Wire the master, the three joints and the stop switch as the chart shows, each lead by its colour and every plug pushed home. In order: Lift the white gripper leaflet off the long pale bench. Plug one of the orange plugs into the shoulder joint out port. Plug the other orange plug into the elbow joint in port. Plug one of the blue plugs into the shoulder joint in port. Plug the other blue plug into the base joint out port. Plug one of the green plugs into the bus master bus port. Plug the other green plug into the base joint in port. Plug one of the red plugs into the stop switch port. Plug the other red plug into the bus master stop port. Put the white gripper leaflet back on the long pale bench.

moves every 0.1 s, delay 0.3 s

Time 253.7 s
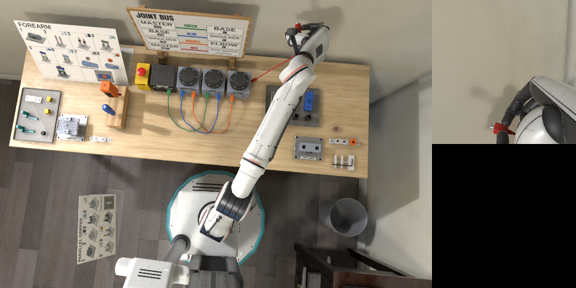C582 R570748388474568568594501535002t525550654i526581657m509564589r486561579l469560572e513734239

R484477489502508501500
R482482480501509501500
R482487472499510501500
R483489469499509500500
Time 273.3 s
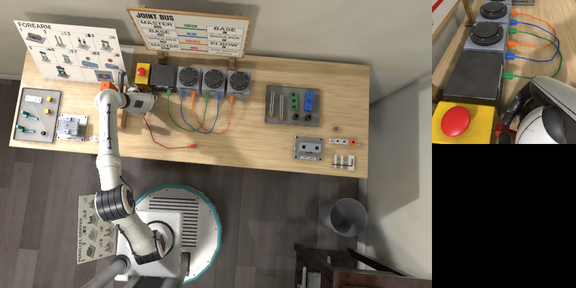C582 R411844363478581555587542474001t521550653i526582657m509564589r486561579l469560572e418744238

R501501497502495500500t507521490i505477486
R501501496501497500500
R501500496
hold
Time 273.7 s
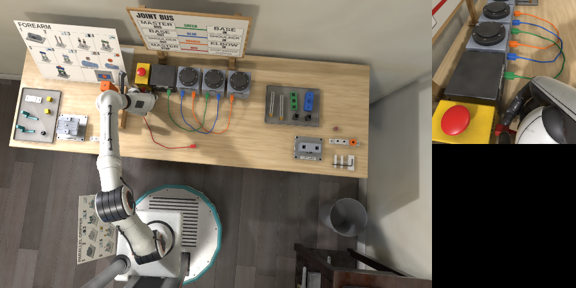C582 R411844363475580555588542479001t522550654i526581657m509564589r486561579l469560572e419742236

hold
R501500499
R501500500t504517492i504483490
Rt501506498i501494497
Rt500499500i499501500
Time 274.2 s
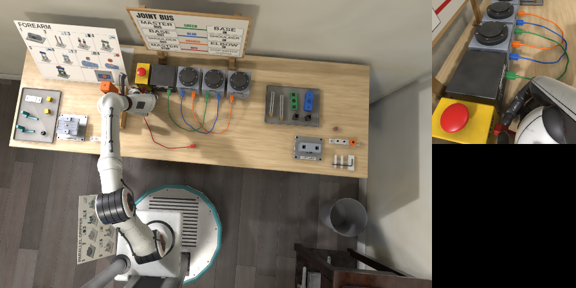C582 R411844362474579555589542482001t523550654i526581657m509564589r486561579l469560572e419742235

R501499501t499498500
Rt500498500i499502500
Rt501498500i499502500
hold
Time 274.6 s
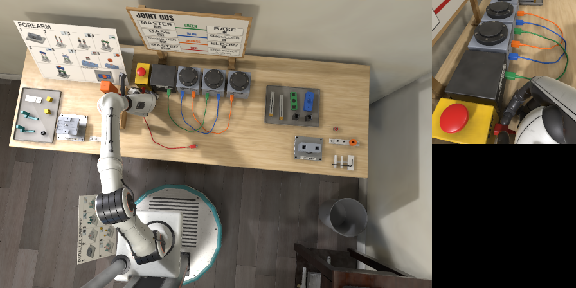C582 R412844362474579555589542482002t523549654i527581657m509564589r486561579l469560572e419742236

hold
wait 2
R505489493501504500500t500501500i500502500m500499503r501499502l500499502
R510478486501508500500t500499500i499503499m500499508r501498506l500498505
R517473476500512499500t500494500i499508499m500499508r501495507l501496506
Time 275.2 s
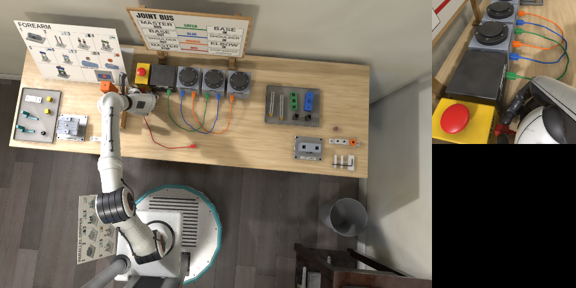C582 R412844363474579555589542482007t524546654i525584657m509564589r486561579l469560572e419742236

R523475469498515499500i499508499m500500509r500498508l501498507
R529477462497518498500m500500503r499500505
R533479458497520498500i500502500m500499506r499501505l500501504
R533483456497521497500t501499500m500499505l501500502
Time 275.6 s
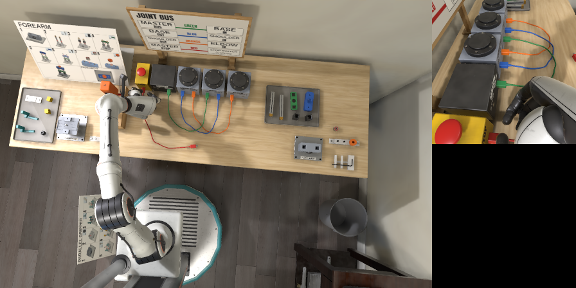C582 R416837357481579558587542472009t524545654i525588656m509563596r487558585l469557577e420739230

R534486455496523496500r500500503l501500502
R533492455494524496500r500499502l501500502
R532500455493525495500r500499502l500499502
R530510455491525493500
